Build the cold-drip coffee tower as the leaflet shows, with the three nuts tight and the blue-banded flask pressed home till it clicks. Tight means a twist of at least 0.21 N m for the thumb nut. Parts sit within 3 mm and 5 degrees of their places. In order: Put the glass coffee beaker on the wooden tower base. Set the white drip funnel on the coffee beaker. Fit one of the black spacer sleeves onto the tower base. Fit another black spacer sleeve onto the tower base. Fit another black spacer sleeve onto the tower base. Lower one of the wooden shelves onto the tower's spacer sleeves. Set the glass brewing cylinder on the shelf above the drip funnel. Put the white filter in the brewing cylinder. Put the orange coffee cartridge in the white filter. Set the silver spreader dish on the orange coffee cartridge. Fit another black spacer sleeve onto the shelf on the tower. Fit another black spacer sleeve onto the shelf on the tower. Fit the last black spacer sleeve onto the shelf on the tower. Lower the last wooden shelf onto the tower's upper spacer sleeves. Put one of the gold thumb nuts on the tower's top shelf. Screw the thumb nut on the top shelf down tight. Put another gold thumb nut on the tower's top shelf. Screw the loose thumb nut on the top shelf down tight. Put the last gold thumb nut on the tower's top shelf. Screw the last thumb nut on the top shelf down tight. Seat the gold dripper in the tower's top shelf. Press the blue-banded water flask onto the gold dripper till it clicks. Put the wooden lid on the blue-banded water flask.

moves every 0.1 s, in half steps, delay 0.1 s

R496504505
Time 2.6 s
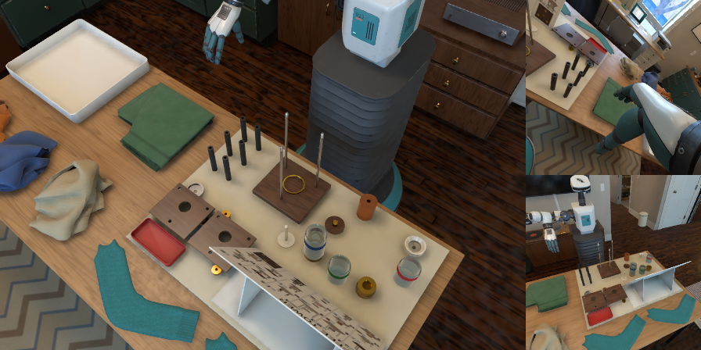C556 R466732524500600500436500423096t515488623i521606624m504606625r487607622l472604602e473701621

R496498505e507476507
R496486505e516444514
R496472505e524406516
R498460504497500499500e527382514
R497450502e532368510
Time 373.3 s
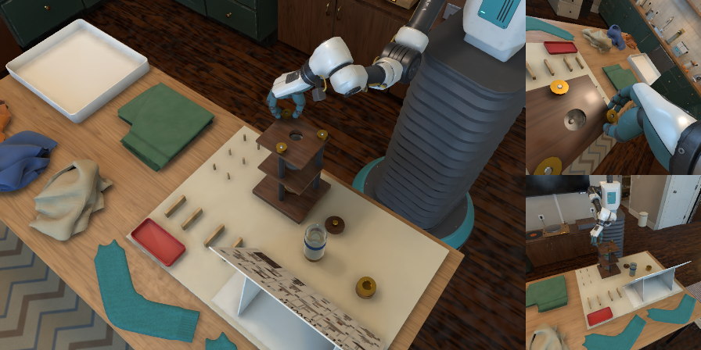C556 R508727454501600500400501508030t515524624i523568625m505568625r490543556l478542551e584720492

R496504499500392500500r500499505l500498504
R497504497500390500500r500499503
R496504499500390500500r500500502l501498503
R496502499498390500500
R496502499498388498500r500500502l501499503
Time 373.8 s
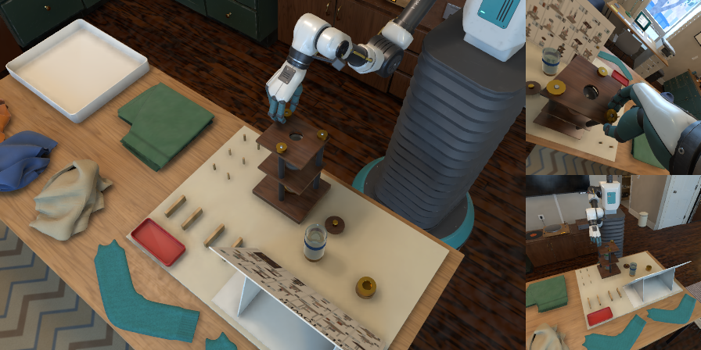C556 R508728454499600501439500421031t514523624i523569625m506569625r490541562l479539556e576726506

R496502499500388498500t501503500i500498500m500497500r500500504l500501503
R496502499500390498500t501505500i500497500m500495500
R496502499499392496500
R494502499499422496500t500504500i500497500m500495500
R494500499498464498500t500498500i500497500m500500501
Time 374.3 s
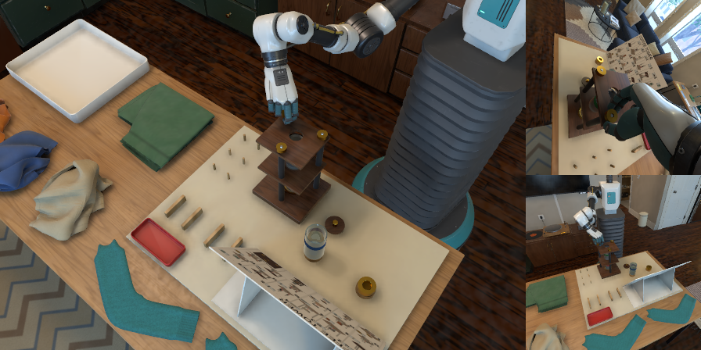C556 R508727454500600500532500405024t515527624i523567625m506565625r491541566l479539560e560712512

R496502499500522500500i500497501m500501500
R496502501500572500500t499499500i500496501
R496504501500600500500t500510498i500498499m500494498r500500499l500500499
R496504501500608500500t501522494i499492497m500489496r499500497l500500497
R496504499500610500500t503531488i498487494m499484493l501500497
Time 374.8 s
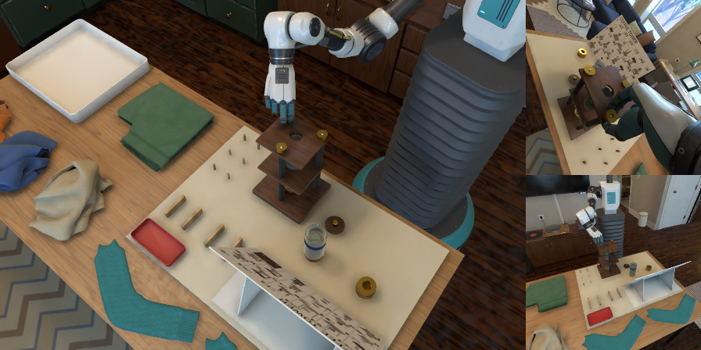C556 R508727454500600500487500401022t515528624i524564626m506564625r490541566l479539559e563718513

R496502499500610500500i498486495r500500497
R496502499500610500500t504529489m499484493r500500497l501501497
R496502499502610500500
R496502499502610498500m500485494r500500497
R494502499502610498500t505527490m500486494r500500497l500500498
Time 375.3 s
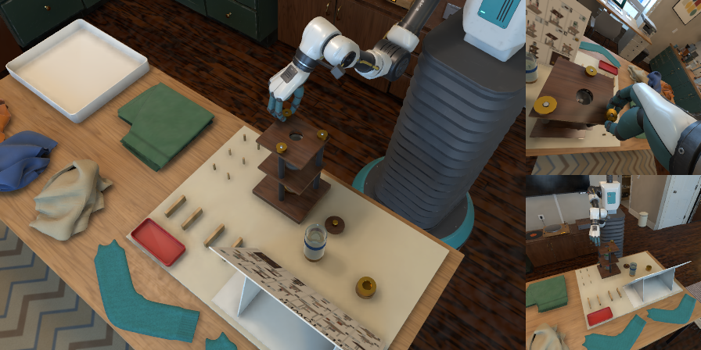C556 R508727454500600499409500458019t514530624i525563625m506563625r490541561l479540555e580727502

R494502499502610500500t504525491i497488497l500500498
R495502497502610500500t504524491i497489497m499487495r500501497l500500498
R495502497502608500500t504523492i497490497m499488495l500501498
R495502497502606498500t503522493i498491497m499489496
R496502499502582498500t502511497i499496498m500495498l500501500
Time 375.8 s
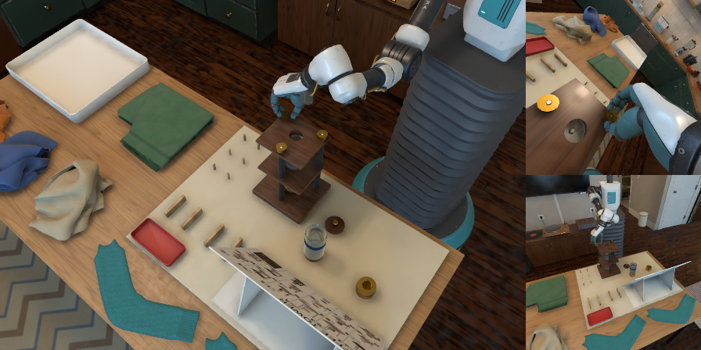C556 R508727454500600499415500553019t515529624i523563625m506562625r490541557l479541552e583716489

R496502499502544498500t501500500i501500500m501500500r500499501l500499501
R496502499502490498500t500498500i501502500m501502500l500499501
R496502499500440498500t500496500i500504500m501504500
R496504499500408498500t501496500i500506500m500506500r500500502l500500502
R496502499500396500500m500505500r500500504l501498503
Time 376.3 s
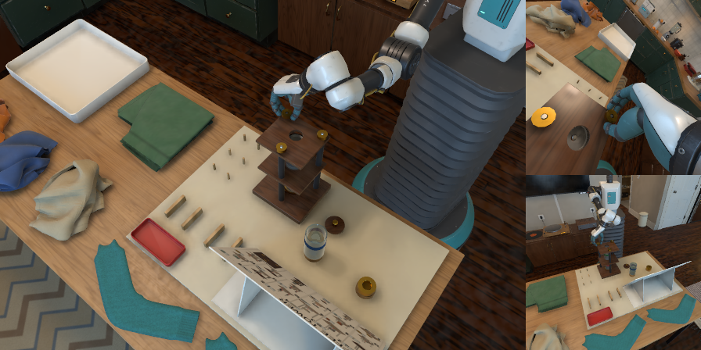C556 R508727454500600499415501552026t514525624i524566625m506566625r490540558l478540552e581712488

R496502501500392500500t501499500i500502500m500503500r500499504l501499505
R496502501500390500500r500498503
R496504501500390500500r500500502l500501503
R496502499500390500500r500500502l500500502
R494502499500390500500l500500502
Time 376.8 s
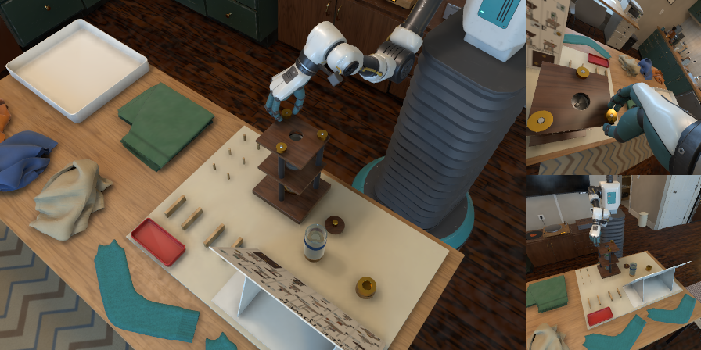C556 R508727454500600500410500457032t515523624i524570625m506570625r490539563l479539558e582725499

R494502499500390500500r500500502
R496502499498390500500
R496502499498390498500
R496502499500390498500t500505500i500496500m500495500r500501501
R496502499500390498500
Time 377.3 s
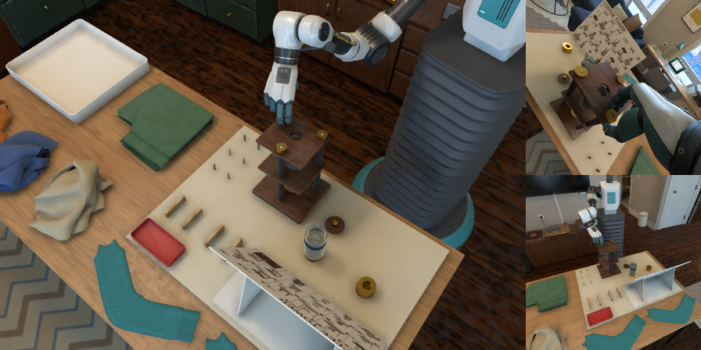C556 R508727454499600501488500401031t515524624i524570625m506570625r490539565l479539560e566722512

R496502499498408498500i500496500m500495500
R494500499498448498500t500501500i500496500m500495500
R496502499500498498500i500498500m500499500
R496502499500554498500t500511497i499496499m500496498r500500499l500500499
R496502501500592500500t501523492i498492497m499491495r500500497l500500497
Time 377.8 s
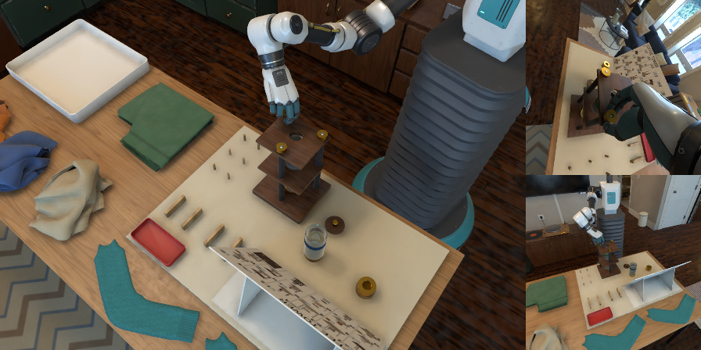C556 R508727454500600500532500405024t516526625i524565625m506565626r491540566l479539560e558709511

R496502501500606500500t503532488i498487496m499487494l501500497
R496502499500608500500t504529489i498487495m499487494r500500497
R494502499500610500500i498486495m500486494r499500497l501501497
R494502499500610500500t505528489
R494502499500610500500r500500497
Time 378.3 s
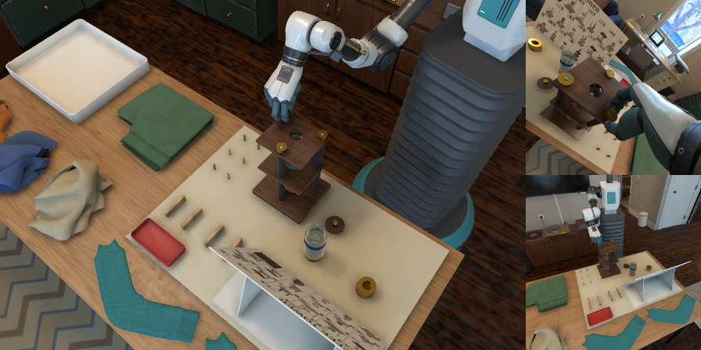C556 R508728454500600499440500420019t514530624i524564625m506563625r490540561l479540555e572725509

R494502499502612500500r500501497l500500498
R497500497504610501500
R497500497504610501500t504527490i497488496m499488495r500501497l500500498
R495500497502610500500
R495500497502610500500t504526490r500501498l500501499
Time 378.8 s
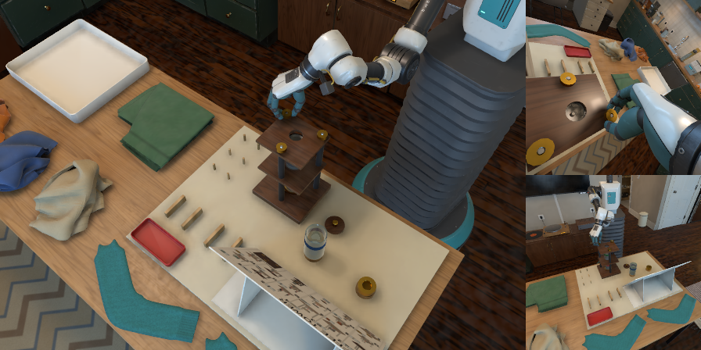C556 R508728454500600499400500508019t515529624i524564625m506563624r490541558l479540552e584723494

R494500499502608500500m500489496l500501499
R496500499502592500500t504525491r499501499
R496500499502556500500r499501499l500501499
R496500501502520498500
Ri499489496
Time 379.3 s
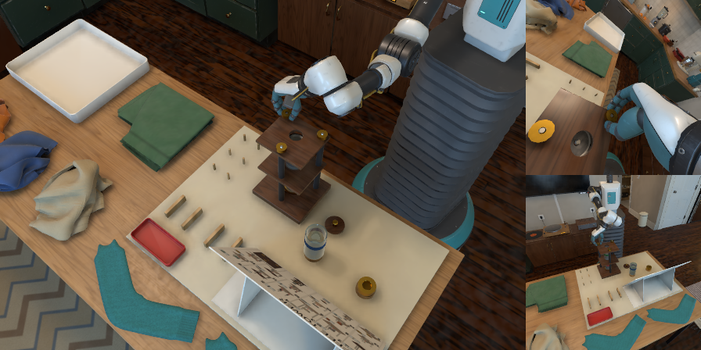C556 R508728454499600499432500573019t514529624i523564625m507563625r490542556l478542551e580708486

hold
Rt503516495i499493498m499493497
R494500499500504500500t500504499i499498499m500498499
R494502499500496500500t500498500i499502500m500502500
R494502499500456500500t500497500i499504500m501504500
R494502499500418498500t500496500i500505500m500505500
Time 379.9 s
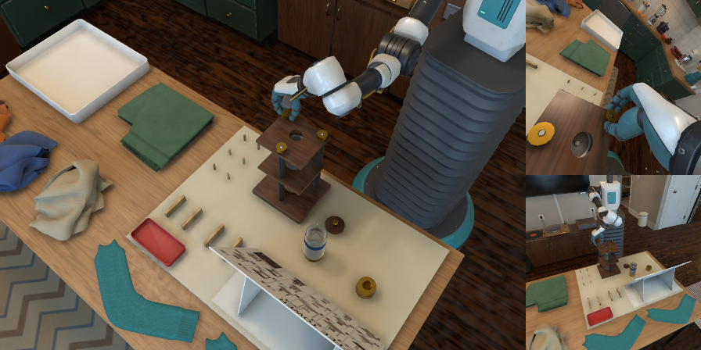C556 R508727454499600500432500573022t514527624i524565625m506564625r490542556l478542551e580707486

R496504499500400498500i500503500m500503500
R496504501500392500500i500500501
R498504502500392500500t500499500i500500501m500501500r500498503l500499501
R496502499500390500500r500498506l501498505
R494502499500390500500i500501500m500501500r500499505l501498504
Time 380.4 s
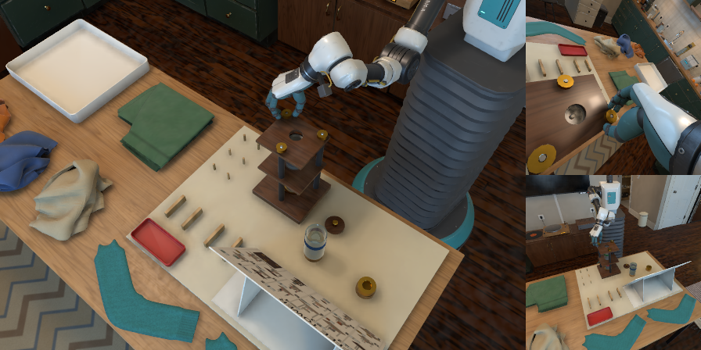C556 R508727454500600500400500494030t514524624i523568625m507569625r490542556l478542551e584723495

R494502499500390500500r500500503l501499506
R496504499500390500500r500501504
R496502501498390500500l500499504
R496502501498390498500r500500502l500500502
R496504499500390498500t500505500i500495500m500495500r500499502
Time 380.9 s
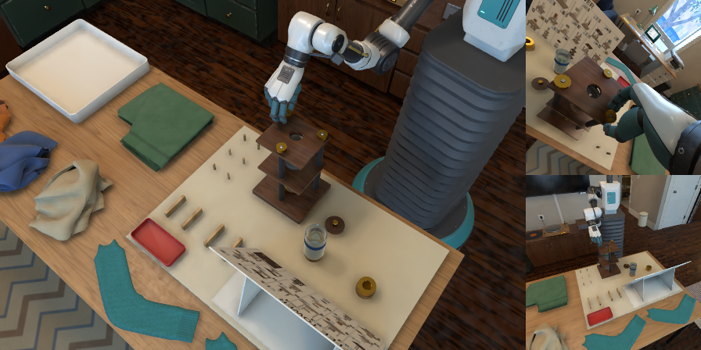C556 R508727454499600500451500413031t515524624i523569626m507570625r490541564l478539558e571725509

R496504499500390498500
R496502499499396496500i500495500m500495500
R496500499499430496500t500501500i500499500m500496500
R496500499500474498500t501510497i500494498m500496498r500500499l501500499
R496502501500534500500t502522493i499489496m499491496r500500497l501500497
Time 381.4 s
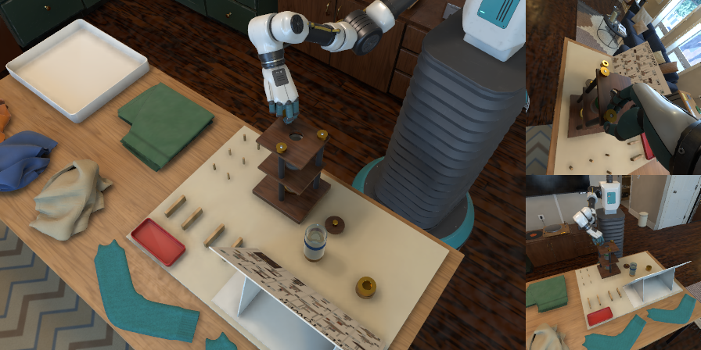C556 R508727454500600500537500407023t515527624i523566626m506565625r490540566l478539559e558708511

R496504501500580500500t502523492i499489496
R496502501500602500500r500500497
R496502499500608500500t503523492i498488496m500490496r500500497l501500498
R495502497500610500500t504526491i497486496m500488495l501501498
R495502497500610500500t504527489i497485495r500500497l500501498
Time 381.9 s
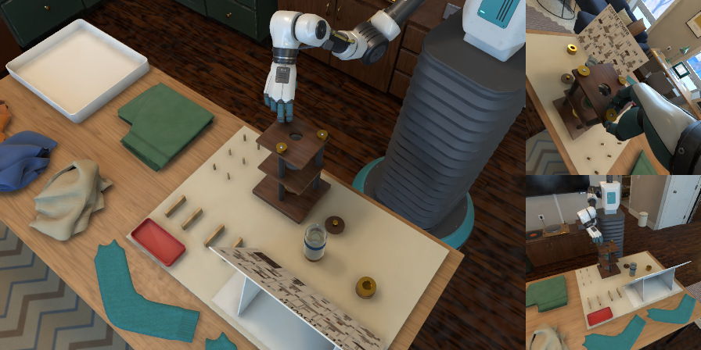C556 R508727454500600500473500404019t514530623i524564625m506564625r490540562l479539556e567722512

R495502497500610500500r500501497l500500498
R494502499500610500500t504527489i498487495l500500498
R494502499502608500500t504526491i498487496m500490496r500501498l500501498
R494502499502608498500
R495502497502610498500
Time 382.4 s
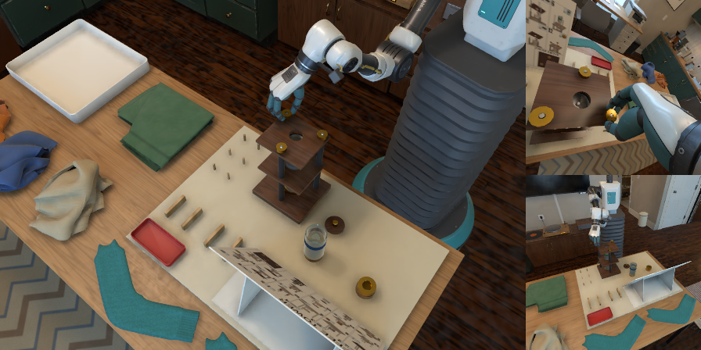C556 R508727454500600499404500471019t514529624i524563625m506563624r490541558l478540553e583725498

R495502497504610501500t505524491i497489496m499491496r500501499l500501499
R496502499504608501500t505523492
R494502499502604498500t505519494i498492497m500493497
R494502499502574498500t502508498i500496499m501497499
R494500499502534498500t500499500i501500500m501501500r500499501l500499501
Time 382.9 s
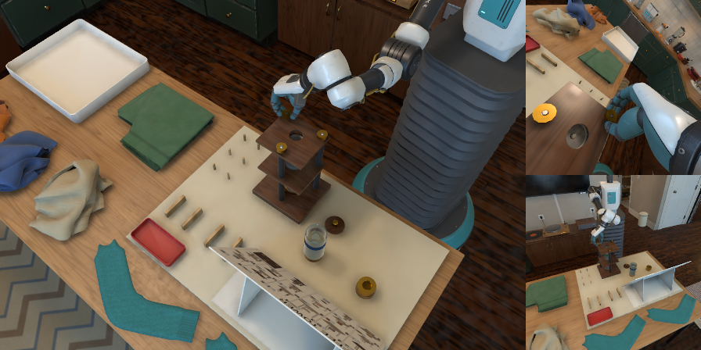C556 R508727454500600499423500564019t513529624i523563625m506563624r490542557l478542551e581711487

R494502499500480498500t500497500i501503500m500503500
R494502499500430498500t500496500i500505500m500504500
R498504500500402498500t501497500m500504500
R498502502500394500500m500502500
R495502503500392502500t501499500i500502500m500501500r500500502l501500502
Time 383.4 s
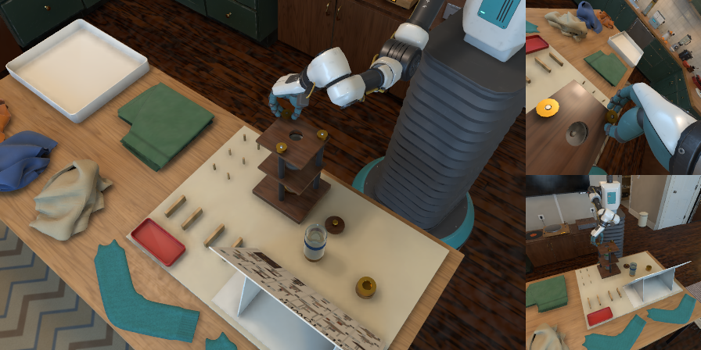C556 R508727454501600499409501541028t512524624i524567625m506568625r490541558l478541552e583716489

R496502501500390502500t501500500m500501500
R496502499500390500500t502500500r500499506l501498503
R496502499500390500500l500499503
R496502499500390500500r500500504
R497502497500390500500r500500502l500500502
